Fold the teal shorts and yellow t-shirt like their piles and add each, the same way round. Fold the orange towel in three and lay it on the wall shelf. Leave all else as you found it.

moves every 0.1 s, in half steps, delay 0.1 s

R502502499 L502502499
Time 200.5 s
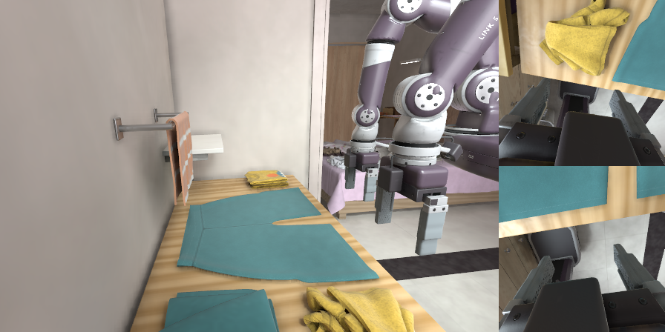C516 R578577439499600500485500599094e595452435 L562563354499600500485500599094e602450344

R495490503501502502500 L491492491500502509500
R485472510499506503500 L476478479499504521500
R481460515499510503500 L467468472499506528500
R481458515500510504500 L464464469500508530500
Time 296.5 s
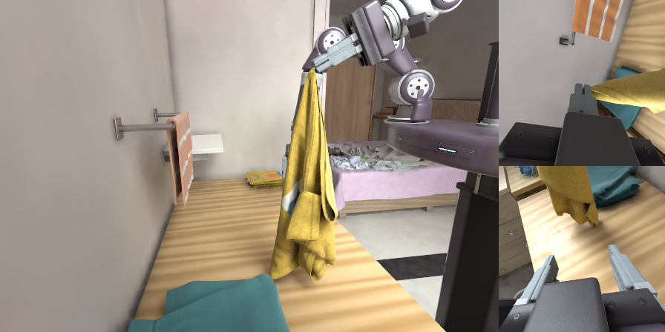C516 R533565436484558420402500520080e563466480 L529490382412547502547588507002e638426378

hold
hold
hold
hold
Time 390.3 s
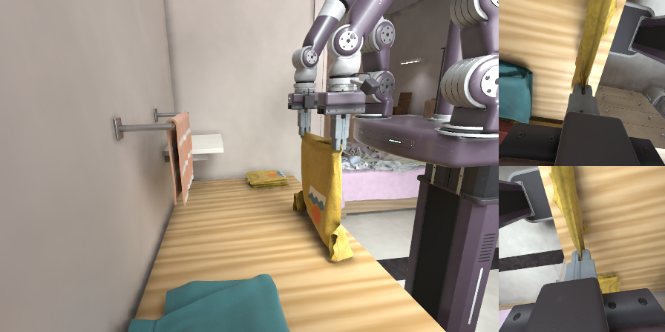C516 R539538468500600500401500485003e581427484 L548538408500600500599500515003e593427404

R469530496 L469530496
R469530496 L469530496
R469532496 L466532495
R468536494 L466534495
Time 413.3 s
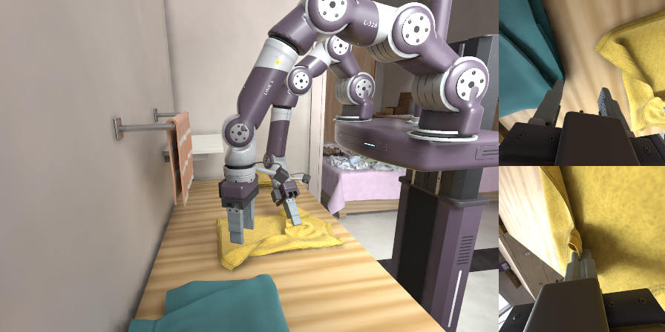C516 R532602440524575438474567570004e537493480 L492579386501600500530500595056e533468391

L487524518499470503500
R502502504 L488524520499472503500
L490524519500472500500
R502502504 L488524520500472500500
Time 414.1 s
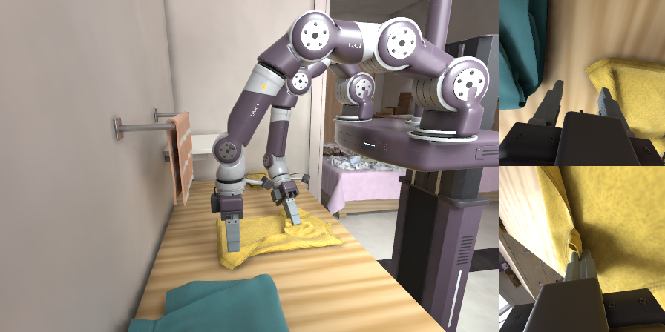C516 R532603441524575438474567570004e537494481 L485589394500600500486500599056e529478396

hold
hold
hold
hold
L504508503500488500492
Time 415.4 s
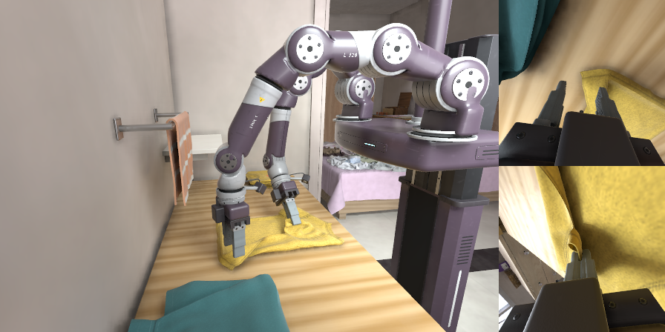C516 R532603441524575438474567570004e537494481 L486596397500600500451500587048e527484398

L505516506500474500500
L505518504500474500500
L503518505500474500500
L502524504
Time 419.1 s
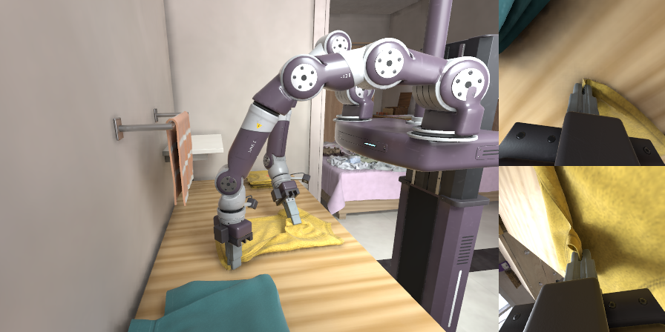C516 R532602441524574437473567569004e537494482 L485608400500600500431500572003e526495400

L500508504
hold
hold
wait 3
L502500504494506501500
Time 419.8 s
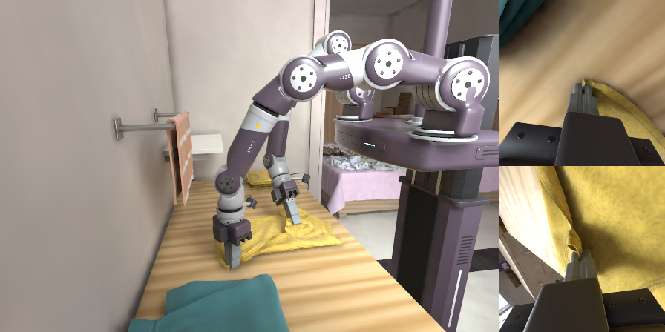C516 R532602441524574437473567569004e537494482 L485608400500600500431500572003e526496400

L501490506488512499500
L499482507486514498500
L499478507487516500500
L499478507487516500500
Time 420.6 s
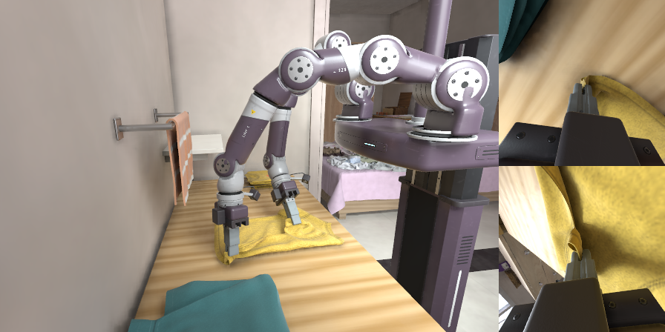C516 R532603441524574437473567569004e537494482 L483601404498597477448519583003e527492411

L489496522474516502500
L490494523476516501500
L490496523476516501500
L490504521475514504500
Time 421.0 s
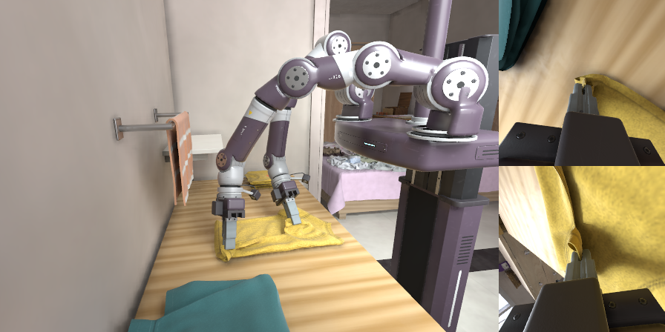C516 R532602441524574437473567569004e537494482 L481600409494592462457532584003e528496421

L494512519474512507500
L494512519475512508500
L491512518477514508500
L491512518477512508500
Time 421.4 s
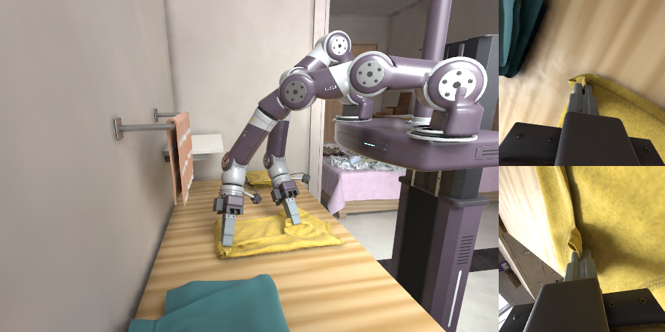C516 R532602441524574437473567569004e537494482 L479602413486583446463546581003e531505429

L495512516481510507500
L500508509489506506500
hold
L502502499
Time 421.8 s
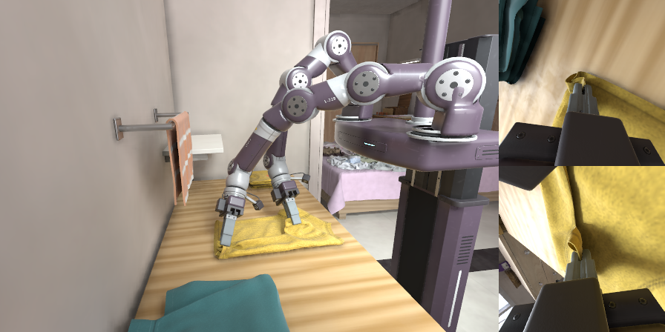C516 R532602441524574437473567569004e537494482 L477603416479576438465553577003e533510432

hold
hold
hold
R500500500500502500526 L502500504500502500528
R499498503 L499498507502504499500
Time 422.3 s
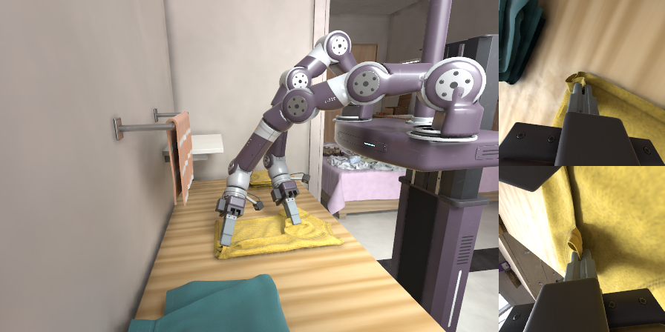C516 R532602441523574437474567570004e537494482 L477603416479576439466553578008e533510432

R499498507 L498500513506504499500
R500498509503500501500 L499502516512506498500
R501500511 L500504518515506499500
R500500513503500501500 L499504521515506499500
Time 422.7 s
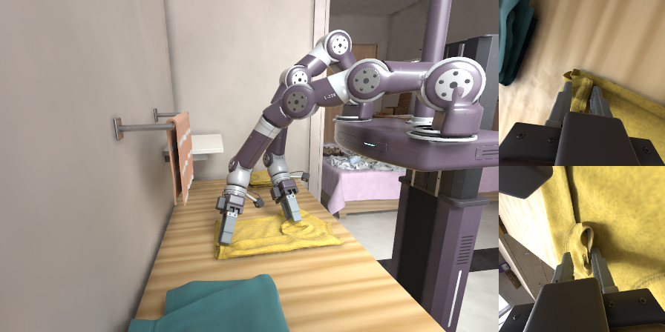C516 R532601443523575438474566570030e537492483 L477603419477581445470547583031e533507432

R498494522504500500500 L498504526517506498500e488474499
R495486530505500502500 L498504530519506497500e488472502
R494482532506500503500 L501504531519506497500
R494482532508498503500 L499500532517506498500
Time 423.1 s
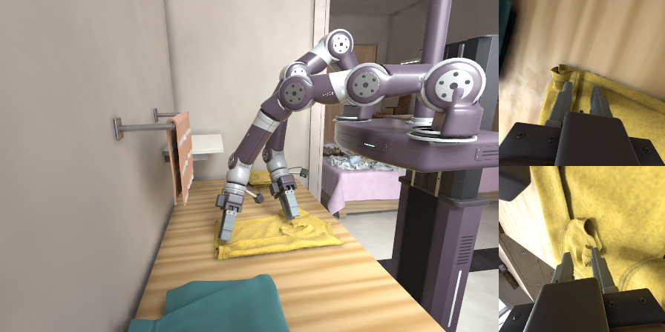C516 R530598450521578441473563573030e537488486 L476604426477587457474537589031e531502432

R493476538511496503500 L503488523516504496500
R491468543516496505500 L507474514516502496500
R492466545520496508500 L509468509514502497500
R490464546520494508500 L510466506512504496500
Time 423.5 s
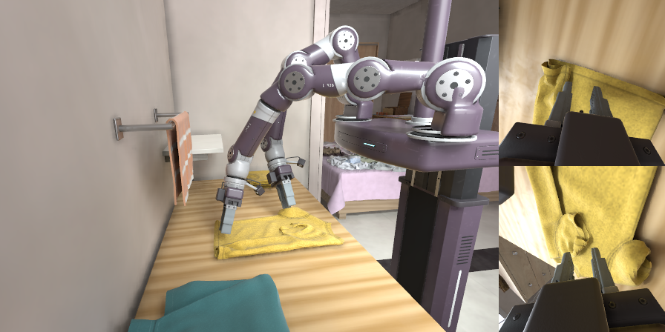C516 R528592459519584450469554579030e539478489 L477599430477592468478527594031e531493431

R488464547519494506500 L510464506512504494500
R489466548519494506500 L512466505512502494500
R484468551520492508500 L524464494512502494500
R479470554518490509500 L535458482511502492500
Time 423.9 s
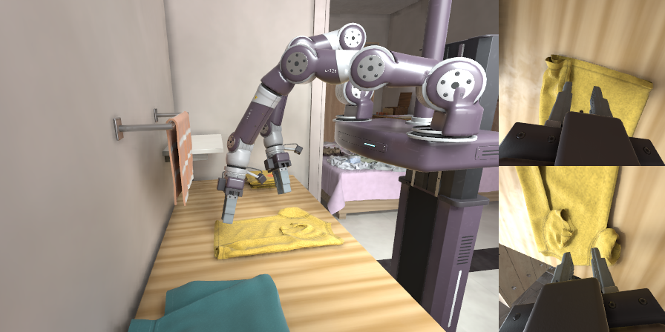C516 R525583470516591463463541583030e542467492 L480590431480595477481519596031e532482428

R476472553517490507500 L541456474513502491500
R476472553517490507500 L541456474513500491500
R475470556518490509500 L543458473512500489500
R475470556518490509500 L543458475512502489500
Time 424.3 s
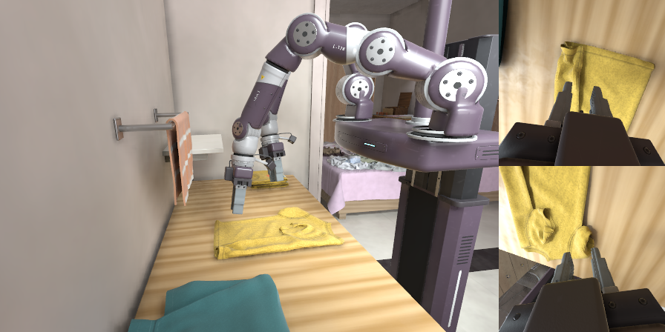C516 R519576482512596475455528585030e544460495 L489580425486598487483510598031e535468421

R474472554518490509500 L543456475511502490500
R472472555518490509500 L543456475511500490500
R473470557518492509500 L542458476512500489500
R477472555516490510500 L543460478512502489500
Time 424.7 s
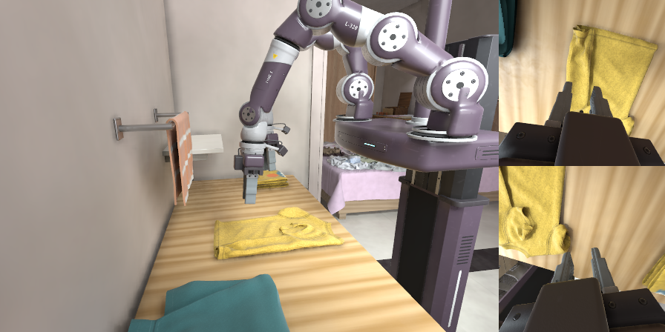C516 R513569494507599488448514584030e546454497 L498570420492600496485503599031e540456414

R478478548513486507500 L546470494507502492500
R476486540509484504500 L549484513502500495500
R476492537506484503500 L549490524500500496500
R479492538505484504500 L550492526502500495500
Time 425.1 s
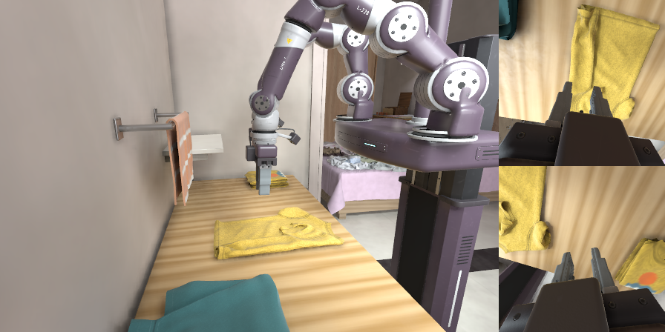C516 R508566504504600495438506578030e546453500 L508565422496600499485500599031e545449414

R478490536505482504500 L550492523502500495500
R478490536506482503500 L550490522500500496500
R478492536506484503500 L550490523500500496500
R482492534505484504500 L548492522500500496500
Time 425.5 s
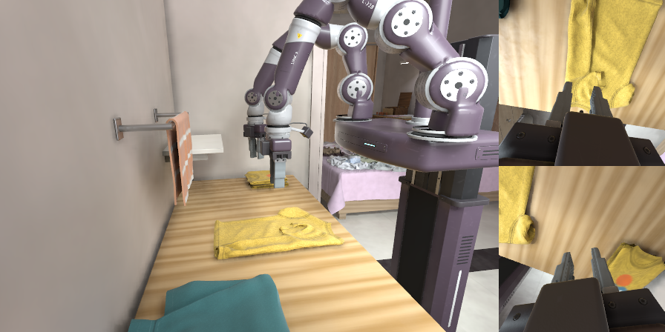C516 R503563512502600498428502570030e545453503 L518563427499600500485500599031e550445417

R488496520 L530496514
R497500506
hold
hold
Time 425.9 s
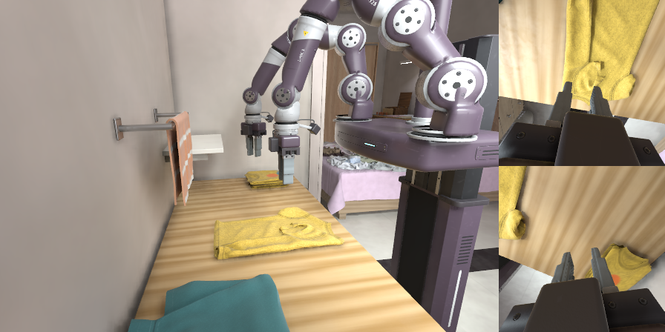C516 R501562515500600499426501567030e545453504 L522562429500600500485500599031e552444418

hold
hold
R504502498
hold
hold
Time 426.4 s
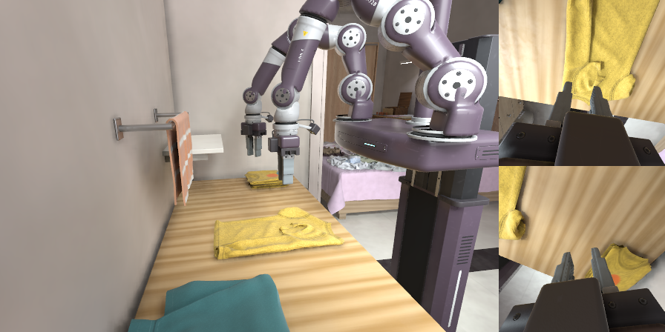C516 R501562514500600499426500567030e545453503 L522562429500600500485500599031e552444418

hold
L502518508502512499540
L502532517502524499540
L500536522500528500540
L502536521500528500523
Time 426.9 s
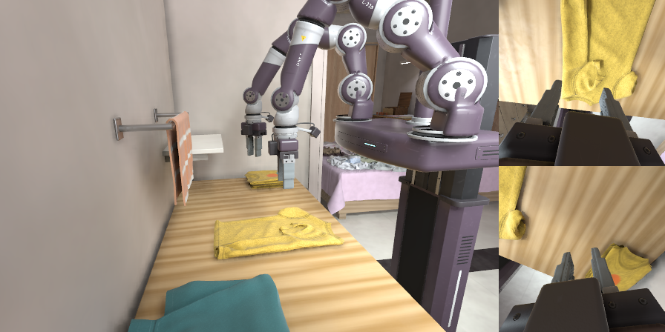C516 R501562514500600499426500567030e545453503 L522566432501600500497500600084e549448421

L501536520501528502500
L501536520501528502500
L499536521500528500500
L499536521500528500500
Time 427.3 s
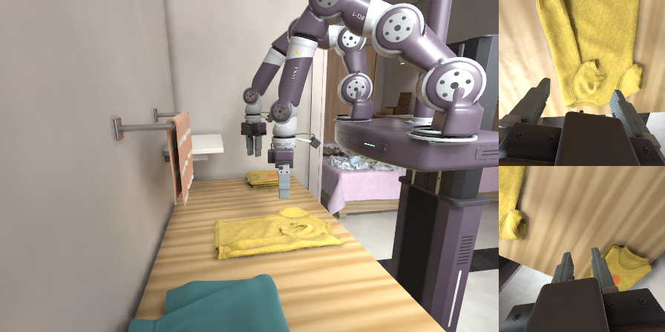C516 R501562514500600499426500567030e545453503 L521575437501600500521500598094e546454426

L500536522503528501500
L501536520503528501500
L501536520500528500500
L501536520500528500500
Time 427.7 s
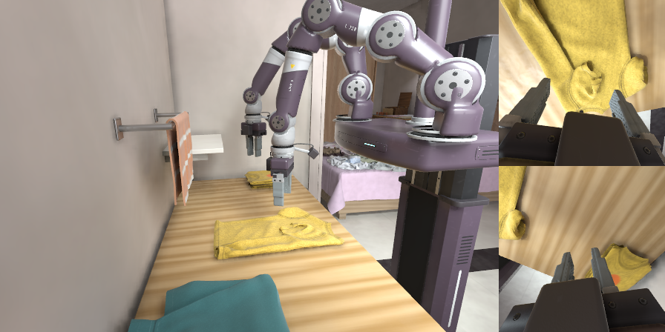C516 R501562514500600499426501567030e545453503 L521581441501600500539500592094e543461430

L501536520501528502500
L499536521501528502500
L502536521500528500500
L501536520502526499500
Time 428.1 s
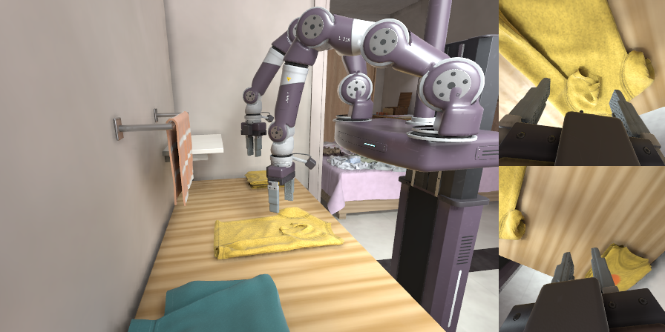C516 R501562514500600499426501567030e545453503 L521589446501600500558500581094e542468435

L502538512503520501500
L502544504501514502500
L503546501501510502500
L501546502500510500500
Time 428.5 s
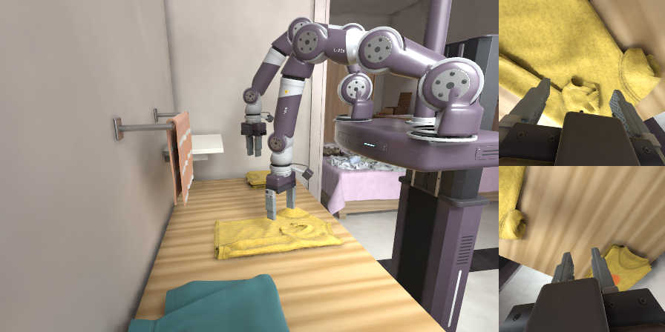C516 R501562514500600499426501567030e545453503 L521599448501600500570500572094e540476437

L501546502500510500500
L503542501501510502500
L502526499
L500510500
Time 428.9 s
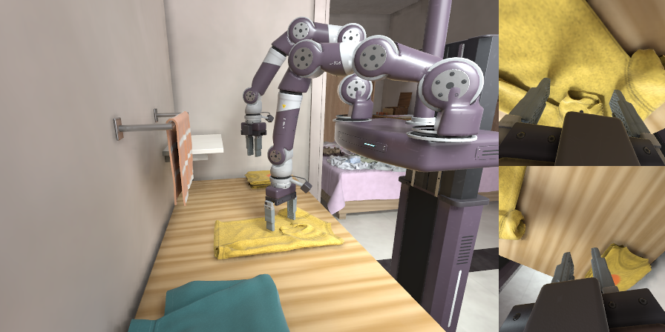C516 R501562514500600499426501567030e545453503 L521607449501600500574500567094e538483439

hold
L502502499
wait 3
L501502497
hold
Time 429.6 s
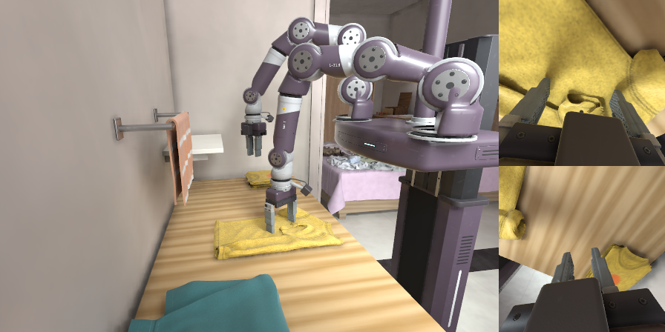C516 R501562514500600499426501567030e545453503 L521607449500600500574500567094e538483439

hold
hold
L503502489
L503502480500502500500
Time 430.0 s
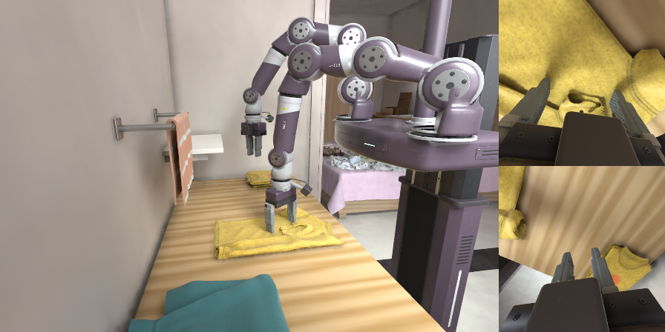C516 R501562514500600499426501567030e545453503 L521607448500600500574500567094e538483438

L504500478
L506500477
L505502475
L503502476
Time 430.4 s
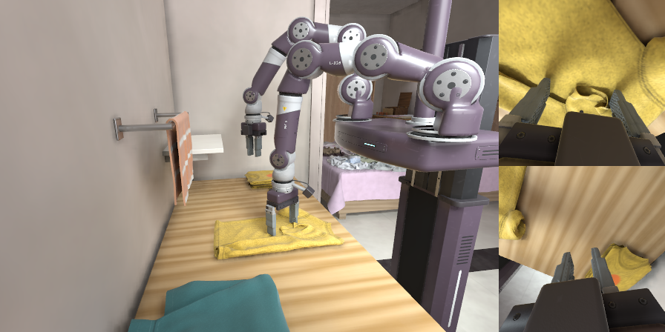C516 R501562514500600499426501567030e545453503 L522607443500600500575500566094e536482435

L503502476
L504500478
L503492489
L503486501
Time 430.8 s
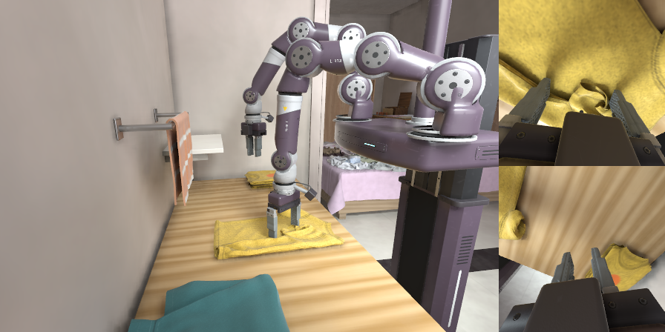C516 R501562514500600499426501567030e545453503 L522606439500600500575500566094e536481432

L503482505
L504482507
L503482510500496500500
L503480514500494500500
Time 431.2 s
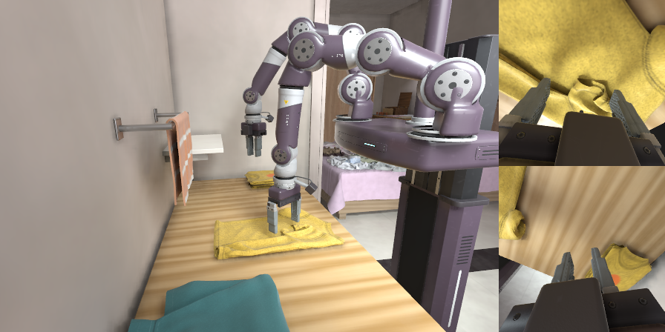C516 R501562514500600499426501567030e545453503 L523601441500600500574500568094e537477433

L503478514500492500500
L505480513500490500500
L504480516500492500500
L504480516500492500500
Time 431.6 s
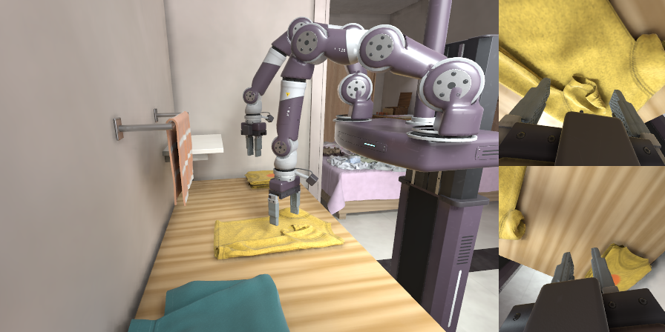C516 R501562514500600499426501567030e545453503 L523596444500600500570500572094e540472435

L505480513500492500500
L505480513500492500500
L505480513500492500500
L503480514500492500500
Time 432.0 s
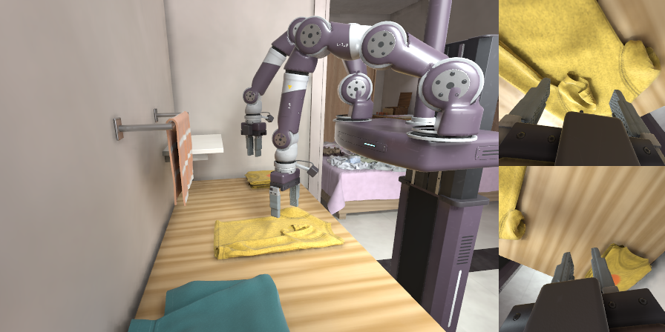C516 R501562514500600499426501567030e545453503 L524591447500600500565500576094e543468436

L503480514502490499500
L504480516502490499500
L506480515500492500500
L505482513500492500500
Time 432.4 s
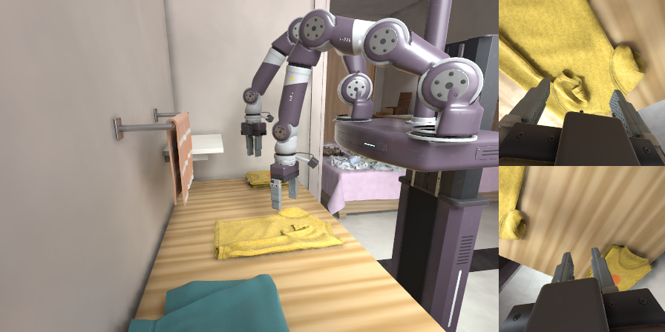C516 R501562514500600499426501567030e545453503 L525586451500600500560500580094e545464437

L503480514500492500500
L505480513499492498500
L506480515500492500500
L505482513500492500500
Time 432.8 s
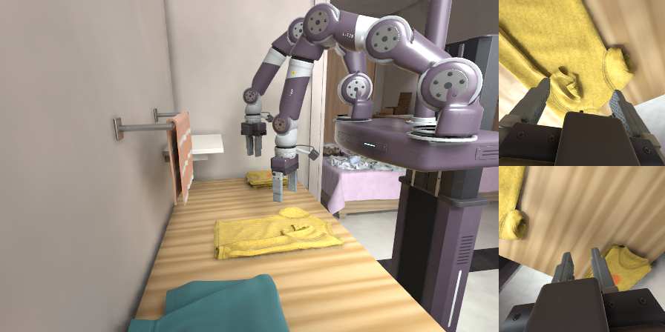C516 R501562514500600499426501567030e545453503 L525580454500600500554500584094e548461438

L502490508
L501498502
hold
hold
L506508512500486500460
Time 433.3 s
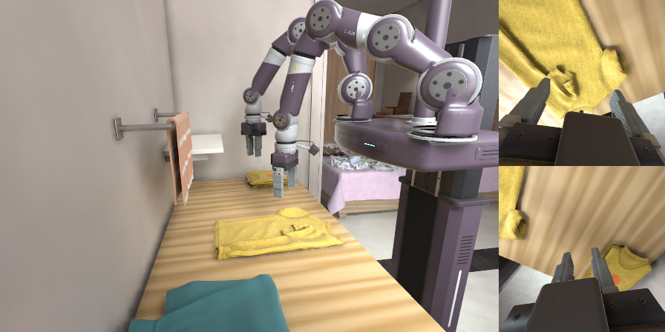C516 R501562514500600499426501567030e545453503 L525579455500600500553500585094e549460438

L508514525500472500500
L509516529500468500500
L509516529501468502500
L510516528501470502500
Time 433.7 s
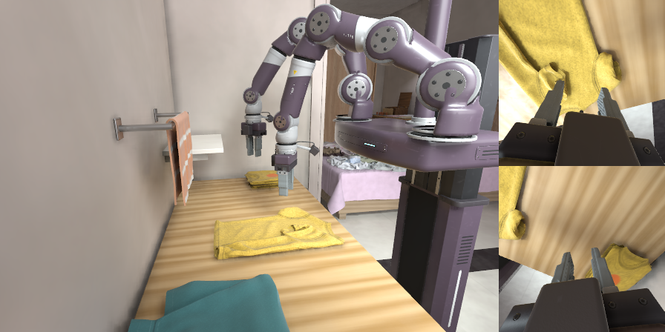C516 R501562514500600499426501567030e545453503 L527582460500600500535500594054e550463443

L509516529500470500500
L509516529500468500500
L510516528500468500500
L511514530500470500500
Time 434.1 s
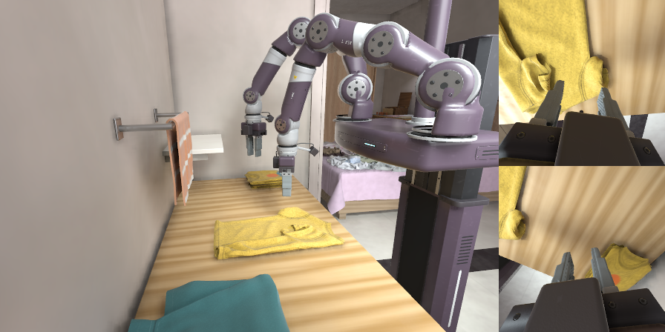C516 R501562514500600499426501567030e545453503 L528585467500600500511500599054e552466447

L509514529501470502500
L509516529501470502500
L510516528500468500500
L510516528502468499500
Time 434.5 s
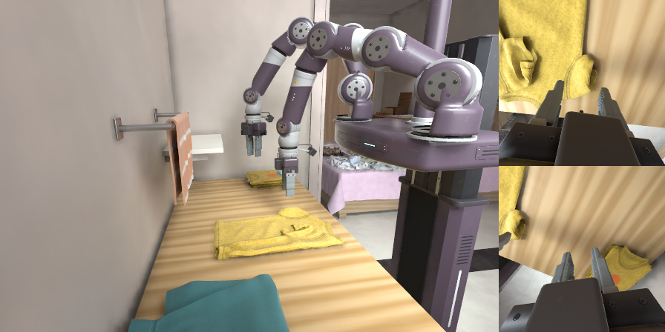C516 R501562514500600499426501567030e545453503 L530588474500600499488501599054e553470452

L509514527503472501500
L507510517501484502500
L503504505500494500500
R501502497
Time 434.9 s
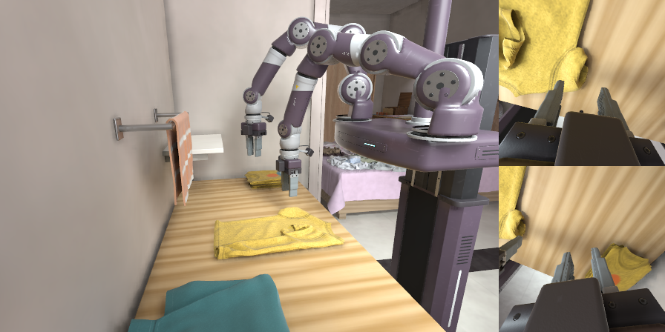C516 R501562515500600499426501567030e545453503 L532590479500600500471500596054e554472454

hold
L501506497
L503522501
L507538505
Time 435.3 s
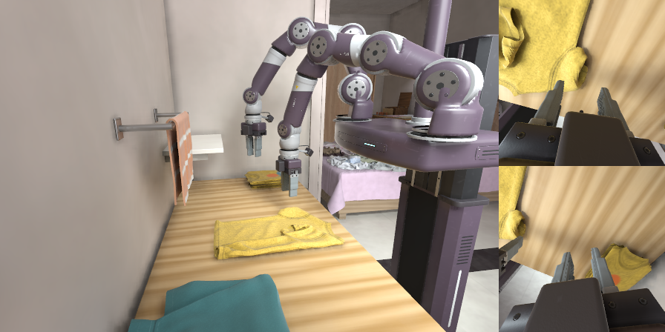C516 R501562514500600499426501567030e545453503 L532591478500600500471500596054e554474454

L508546507501502502500
L505546506
L505542504
L503536501
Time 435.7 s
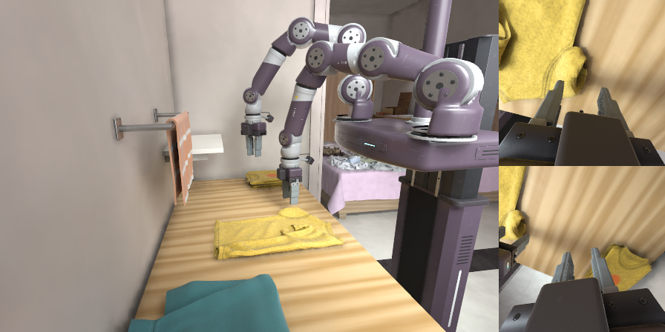C516 R501562514500600499426501567030e545453503 L533601480500600500472500596054e554482457

L502534499
L501534497
L501522497
hold
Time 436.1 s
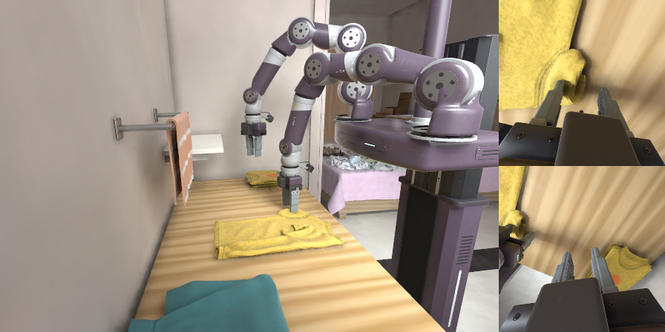C516 R501562514500600499426501567030e545453503 L533607480500600500472500596054e553488458

L502502499
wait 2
L502504499
L502508499
L502508499
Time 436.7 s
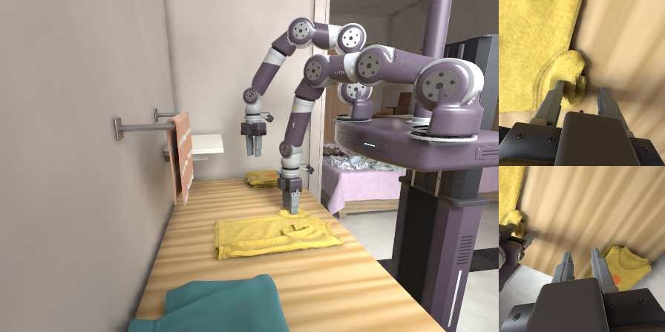C516 R501562514500600499426501567030e545453503 L533607480500600500472500596054e553488458

L499508498
L501508497
L502508499
hold
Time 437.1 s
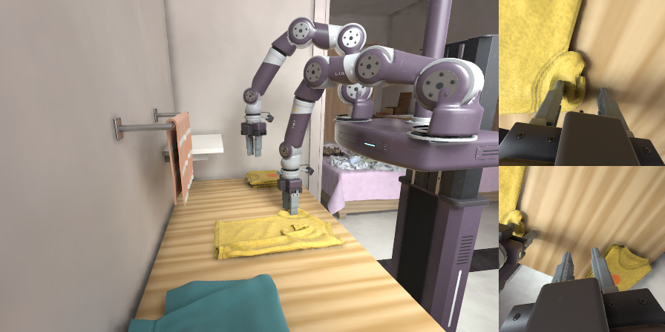C516 R501562514500600499426501567030e545453503 L533608480500600500472500596054e553489458

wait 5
L502508499
hold
hold
L503508496502500499460
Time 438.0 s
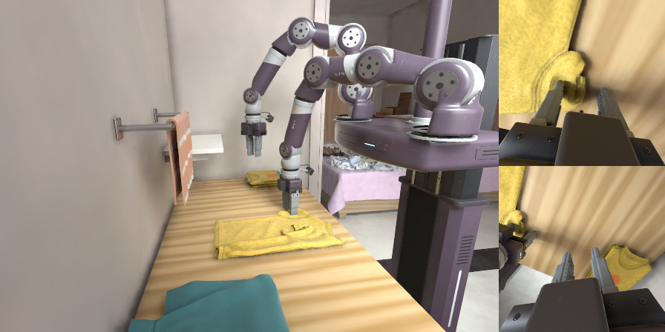C516 R501562514500600499426501567030e545453503 L533608480500600499472500596054e553489458

L503508492502500499460
L503508489503500501460
L503508492503500501491
L504508491500500500495
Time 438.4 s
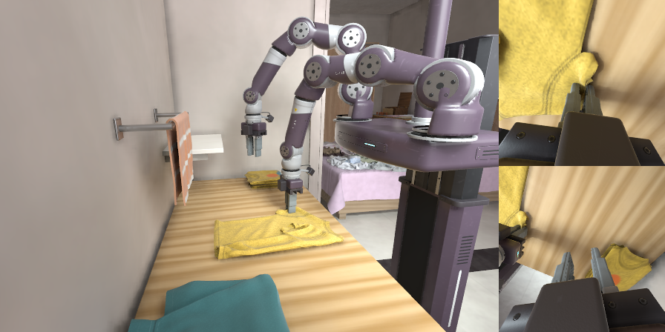C516 R501562514500600499426501567030e545453503 L533608479499600500472500596009e553488457

L505508488500500500495
L505508488
L505508488
L505508488
